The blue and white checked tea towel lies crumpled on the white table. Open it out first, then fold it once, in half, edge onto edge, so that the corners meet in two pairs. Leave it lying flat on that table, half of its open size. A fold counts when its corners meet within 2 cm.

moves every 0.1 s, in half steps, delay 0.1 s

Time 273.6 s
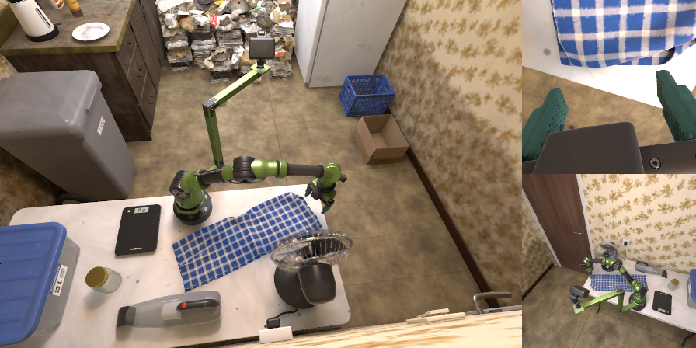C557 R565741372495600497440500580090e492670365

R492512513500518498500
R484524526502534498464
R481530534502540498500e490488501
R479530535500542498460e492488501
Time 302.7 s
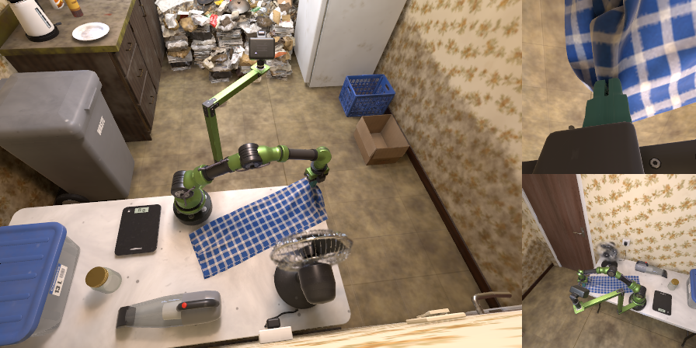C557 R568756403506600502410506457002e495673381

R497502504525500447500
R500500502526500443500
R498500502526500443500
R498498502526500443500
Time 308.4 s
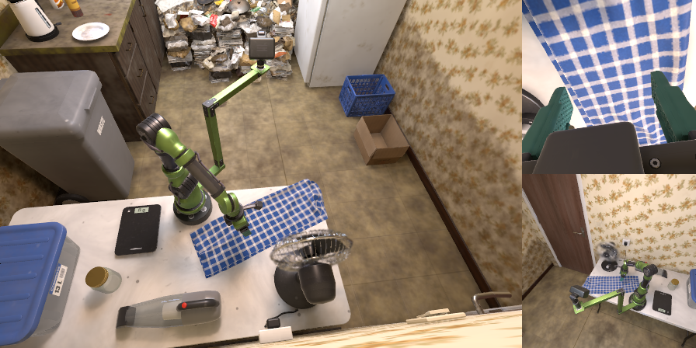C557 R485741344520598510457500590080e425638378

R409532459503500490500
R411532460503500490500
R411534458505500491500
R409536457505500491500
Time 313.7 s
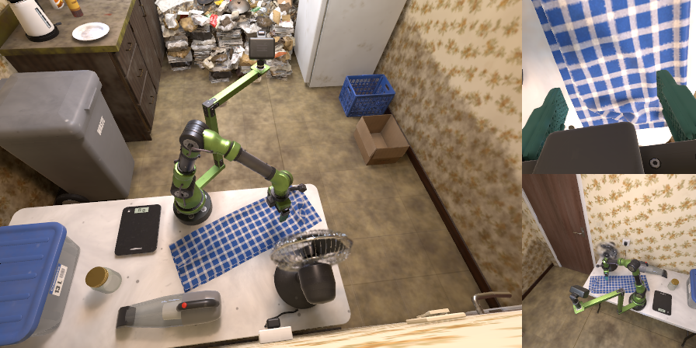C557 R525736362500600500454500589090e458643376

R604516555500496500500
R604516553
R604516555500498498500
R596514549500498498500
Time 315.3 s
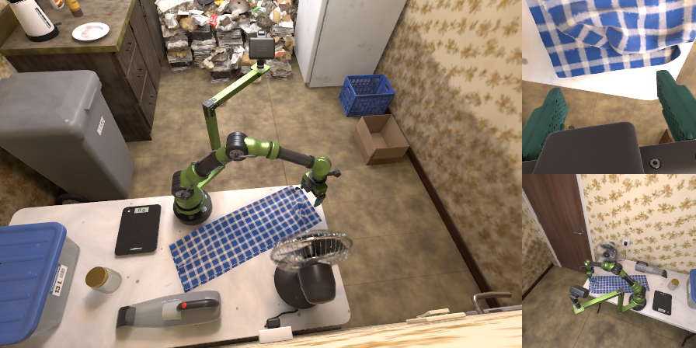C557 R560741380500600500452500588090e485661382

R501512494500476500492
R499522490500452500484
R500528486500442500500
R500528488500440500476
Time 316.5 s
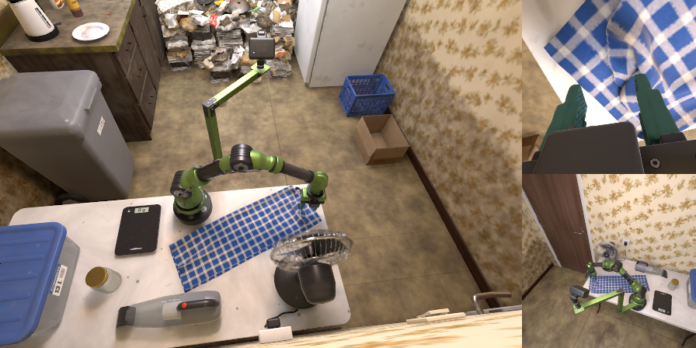C557 R560756373500600500400500497050e489666373

hold
hold
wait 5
R500520500500500500481
R498542498500500500478
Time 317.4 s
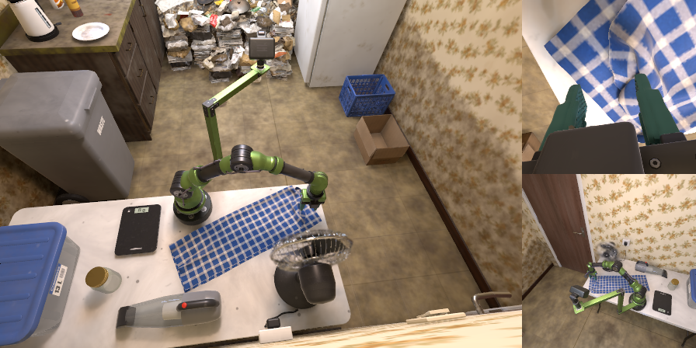C557 R560756373500600500400500497050e489666373

R496552497
R498548498
R500536500
R500524500500500500494
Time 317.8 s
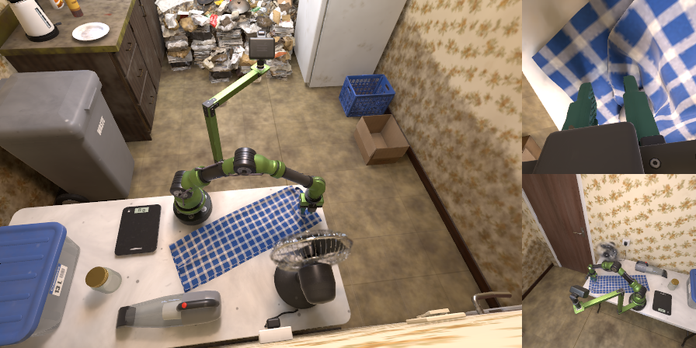C557 R560767373500600500400500497028e493670372

R498512500
R494504499500500500494
R492500501
R494500501
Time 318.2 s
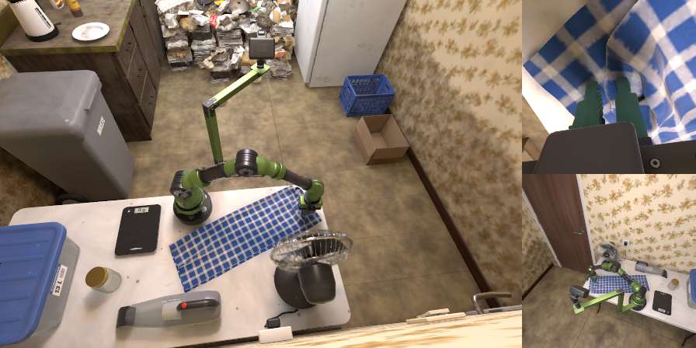C557 R559769373500600500400500497016e493670372

hold
hold
R500498500500500500492
R500498500500500500492
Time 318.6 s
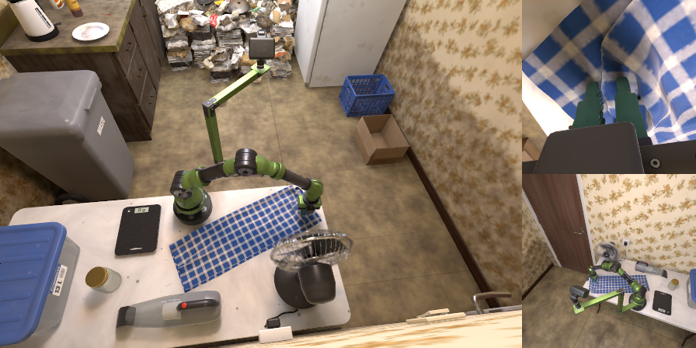C557 R558769373500600500400500497010e493670372

hold
R500502500500500500495
hold
hold
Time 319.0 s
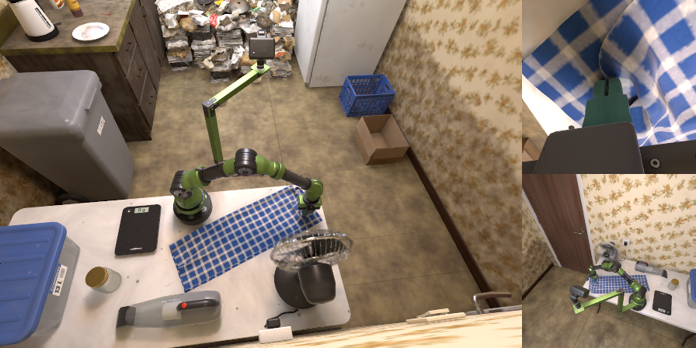C557 R558769373500600500400500497002e493670372

R502498498
R511476491
R520456487
R515464490
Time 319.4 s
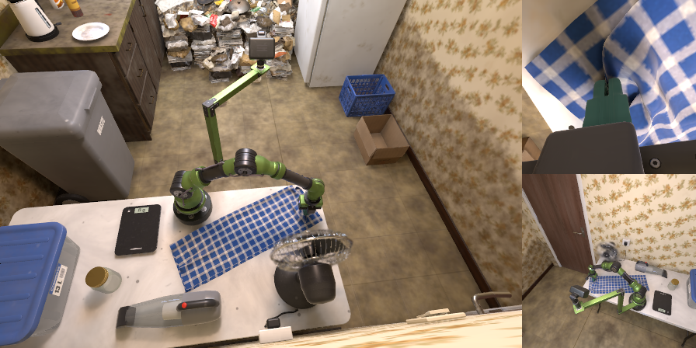C557 R560765372500600500400500497002e492670372

hold
hold
R500500500
R500498500500504500500
R503492494500522500500
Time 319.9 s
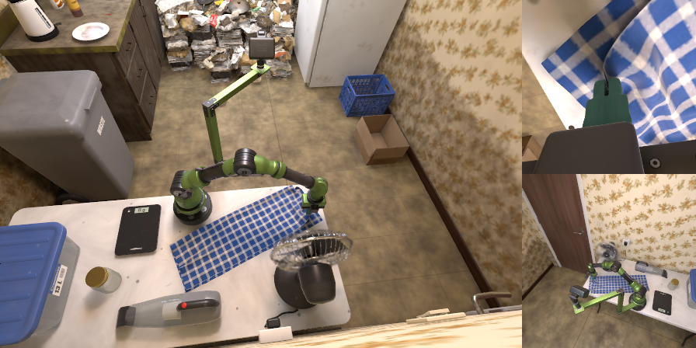C557 R561762371500600500400500498002e492669372

R504484486500542500500
R502480484500554500500
R502480484500556500500
R504482484500554500500
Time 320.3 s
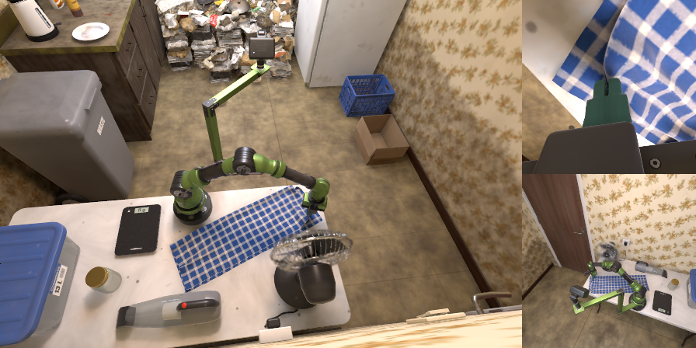C557 R562759368500600500404500528002e492669373

R506484483500554500500
R506490485500556500500
R508494485500554500500
R512500484500554500500e508510497
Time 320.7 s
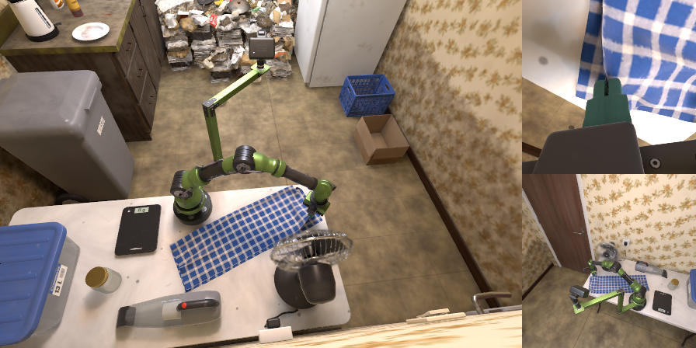C557 R563756365500600500423500564002e492669374

R515506482500554500500
R517508482500554500500
R516508486500552500500
R511506491500532500500
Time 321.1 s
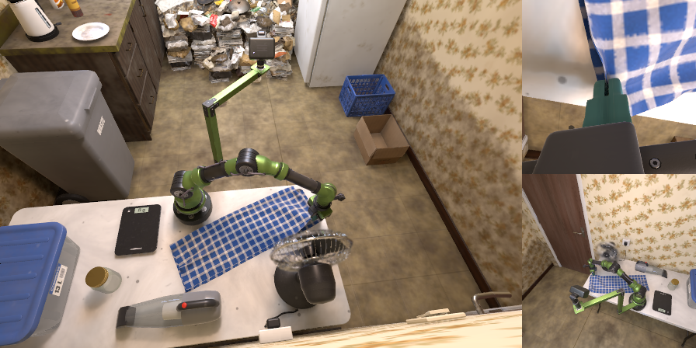C557 R566757361500600501458499591002e495673374

R505504497498512498500
hold
R500500500500500500500
hold
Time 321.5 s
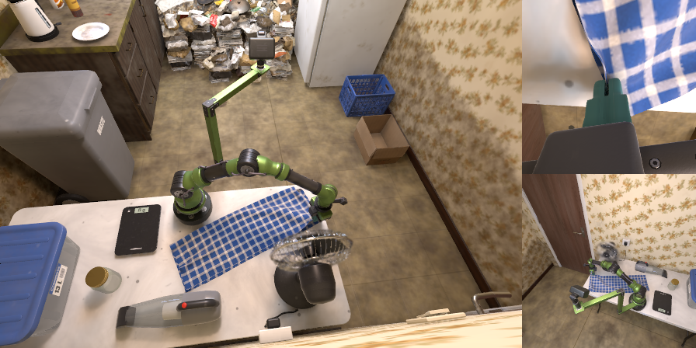C557 R567758361501600500463500593002e495673374

hold
hold
R502510500
R506520501
R508526501
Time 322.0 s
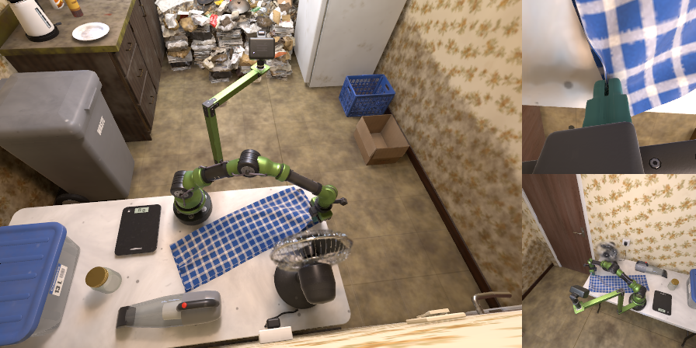C557 R567759361500600500463500593002e495674374

R506528501
R506528503
R506524501
R504516501
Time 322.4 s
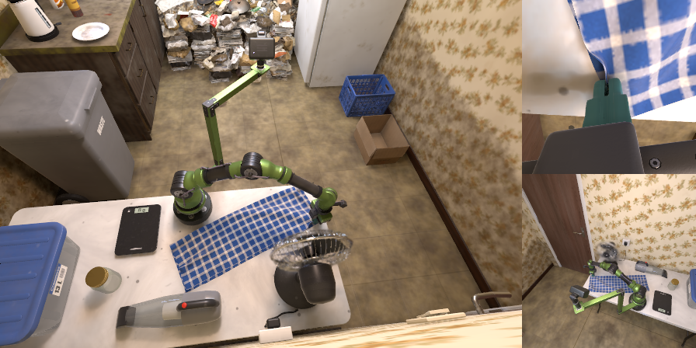C557 R569766361500600500463500593002e498678374

hold
hold
hold
R499502504
R499504506500500500524
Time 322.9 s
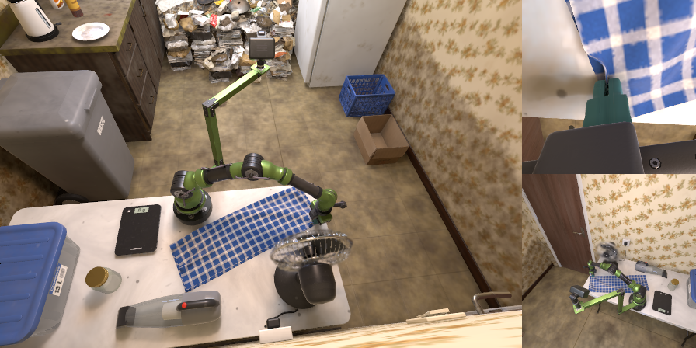C557 R569767361500600500463500593002e498679374

R502504498
R506496487500500500527
R506468489
R500440498500500500518
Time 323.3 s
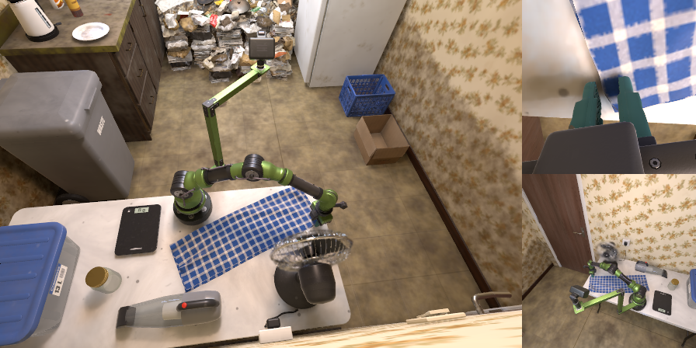C557 R570764360500600500463500593029e498679373

R496430516500498500500
R492438531500496500517
R488450547500494500500
R484456556500494500520
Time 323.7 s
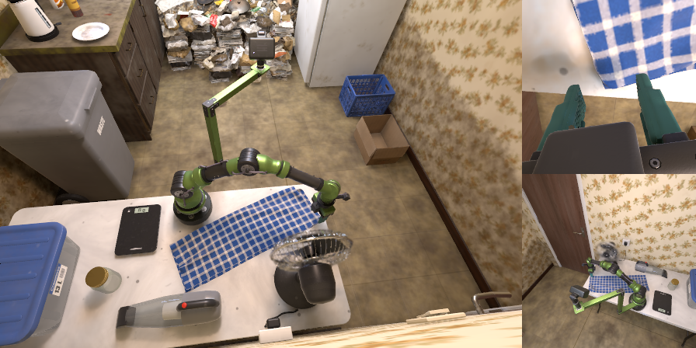C557 R569752364501600500461500592056e495674375

R481460562500492502500
R481462564500492502520
R481462566500492500500
R481464562500492500500
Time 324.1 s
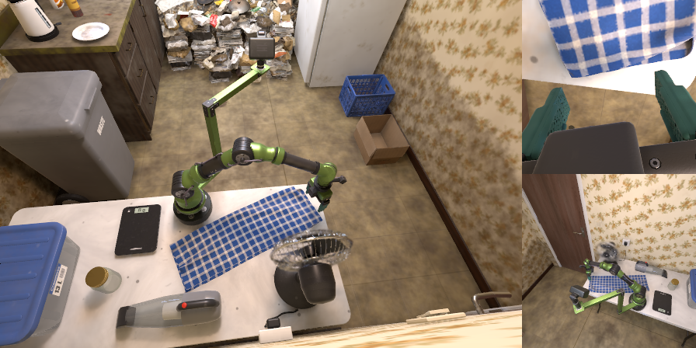C557 R565744378500600500456500590090e490667381

R489476539
hold
hold
hold
hold
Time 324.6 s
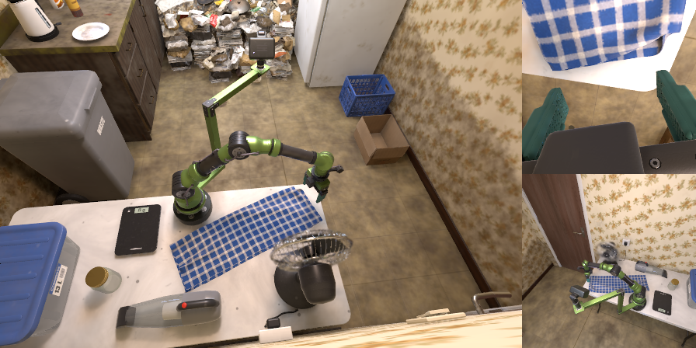C557 R563740384500600500453500588090e487664385

R490518527500506500490
R483534554500514500480
R479542568500516500500
R477542563500516500470
R477542563502516500500
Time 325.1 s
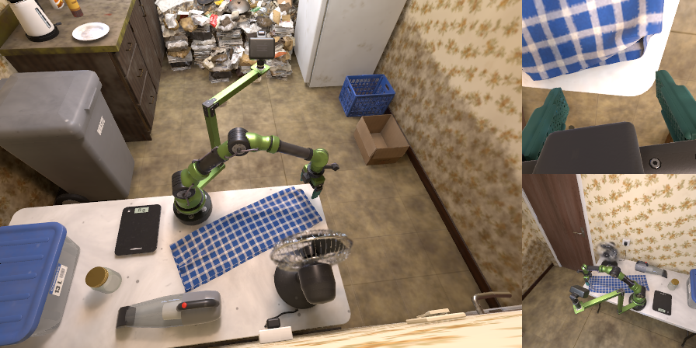C557 R559747395500600500462500592074e486663391

R480538560500514500500e498502518
R487524539500508500500
hold
R500500502
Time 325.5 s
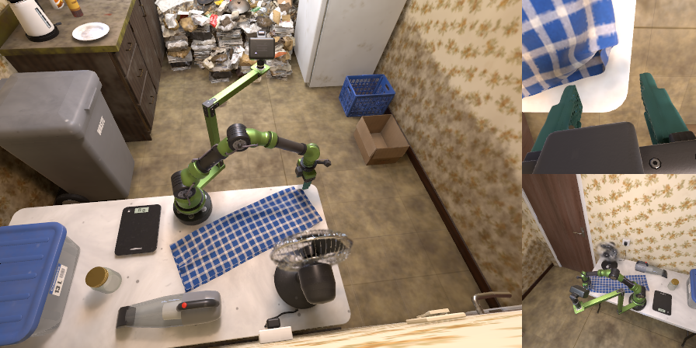C557 R555753405500600500469500595060e485664394

R500500500
R500502500500500500483
R497518495500498500500
R493536493500496500467
R493542493500496500500
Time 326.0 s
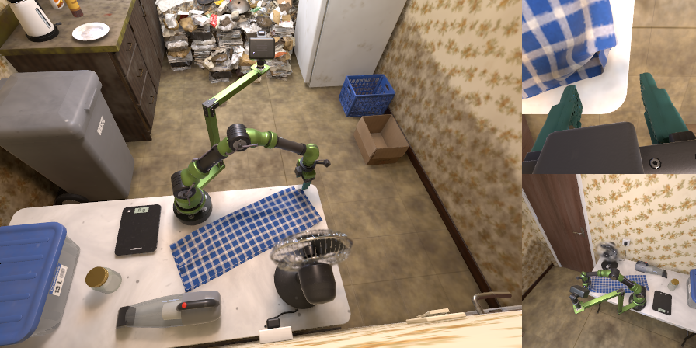C557 R555756404500600500468500595047e486665394

R495540493500496500500
R495542493
R496542497
R498532500
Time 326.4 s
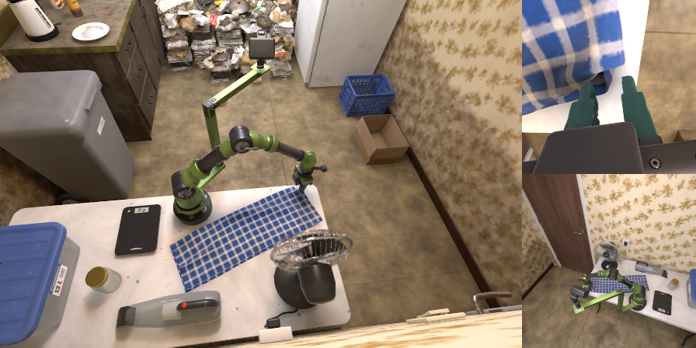C557 R554765403500600500466500594027e488667394

R500522500500500500494
R500512502
R499504504500500500489
R497502506
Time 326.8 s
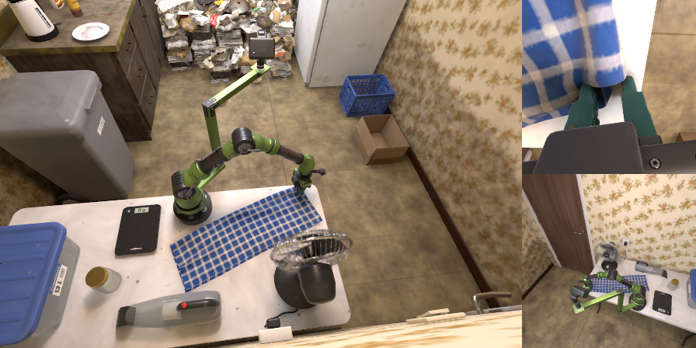C557 R554769403500600500466500594026e489669394

hold
R499500504
R500500502500500500492
R500500502500500500492
